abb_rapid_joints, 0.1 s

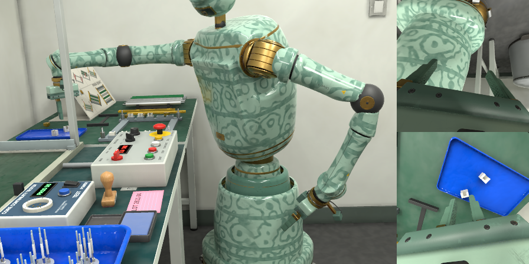R joints 105 47 -87 67 125 -111 -41, 640 -372 829, -1 0 -100, 99 14 -1, 28. L joints -49 43 -19 96 141 -21 30, 28 258 485, 23 -59 -77, 93 37 -1, 110. Torso joints 167. Base. Camera 905 1315 1165, -43 -87 -25, -89 45 -4
T_ROB_R: MoveAbsJ [105.0,46.6,-86.9,67.4,124.6,-111.2,-41.2], vmax, fine, tool0;
T_ROB_R: g_MoveTo 28.3;
T_ROB_L: MoveAbsJ [-48.5,43.4,-18.7,96.1,141.1,-21.3,30.3], vmax, fine, tool0;
T_ROB_L: g_MoveTo 110.0;
Set_torso [166.7];
Set_base [0.0,0.0,0.0];

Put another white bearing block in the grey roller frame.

T_ROB_R: MoveAbsJ [103.7,46.5,-86.4,67.0,122.5,-109.5,-43.3], vmax, fine, tool0;
